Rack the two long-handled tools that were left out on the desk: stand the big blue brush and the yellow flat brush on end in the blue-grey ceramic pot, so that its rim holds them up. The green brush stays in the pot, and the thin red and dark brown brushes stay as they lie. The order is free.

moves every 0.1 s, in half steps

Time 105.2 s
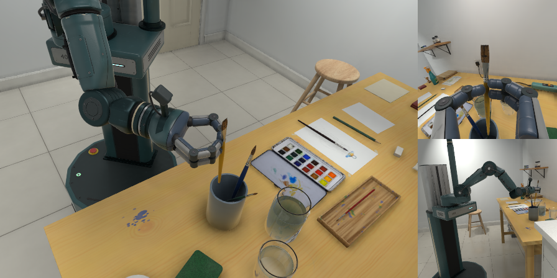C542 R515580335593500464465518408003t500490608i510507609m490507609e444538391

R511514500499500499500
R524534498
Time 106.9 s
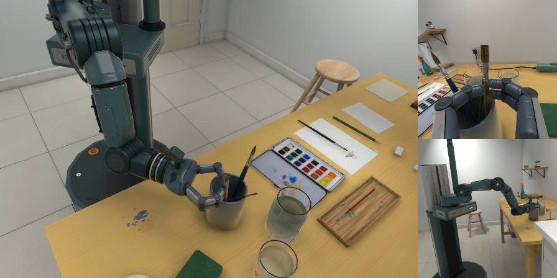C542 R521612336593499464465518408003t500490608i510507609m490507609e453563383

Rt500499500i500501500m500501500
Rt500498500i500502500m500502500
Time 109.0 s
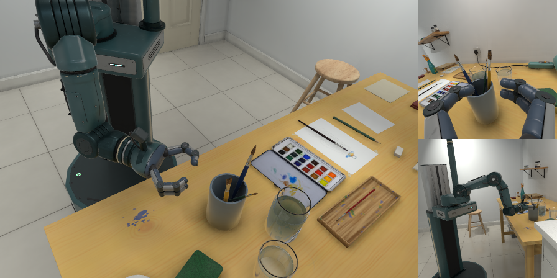C542 R502606343593499463464518408037t500474608i510525609m490525609e441552382

R449444523
R467450515
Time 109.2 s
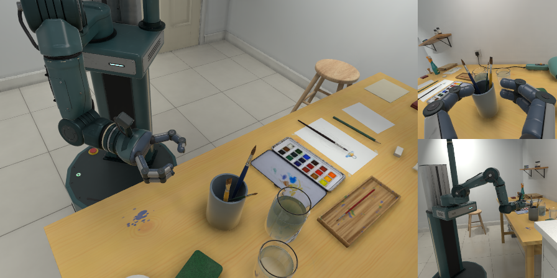C542 R497602345593499463464518408037t500474608i510525609m490525609e436546384

R483470509
R494488503
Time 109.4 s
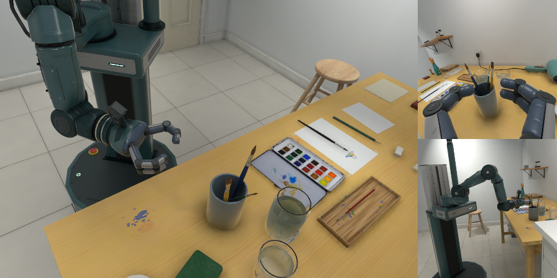C542 R494597347593499464464518408037t500474608i510525609m490525609e434543385

hold
R499498501
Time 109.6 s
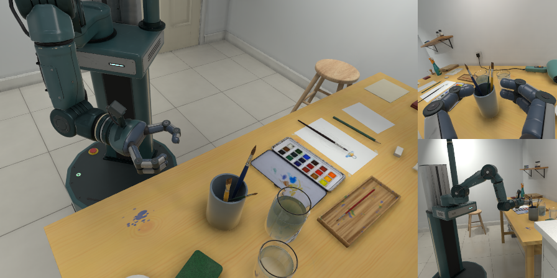C542 R494597346593499464465518408037t500474608i510525609m490525609e434543385

hold
hold
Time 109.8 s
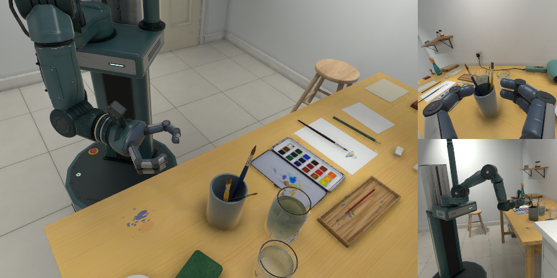C542 R494597346593499464465518408037t500474608i510525609m490525609e434543385

hold
hold
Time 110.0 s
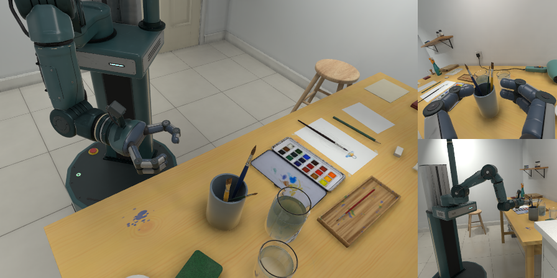C542 R494597346593499464465518408037t500474608i510525609m490525609e434543385

hold
hold
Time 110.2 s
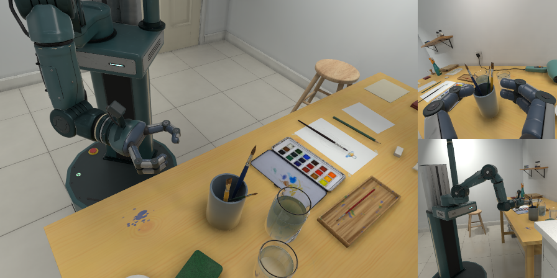C542 R494597346593499464465518408037t500474608i510525609m490525609e434543385

hold
hold
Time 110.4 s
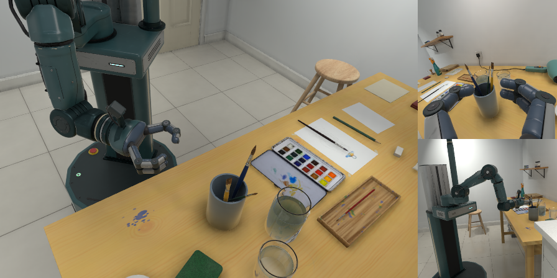C542 R494597346593499464465518408037t500474608i510525609m490525609e434543385

done
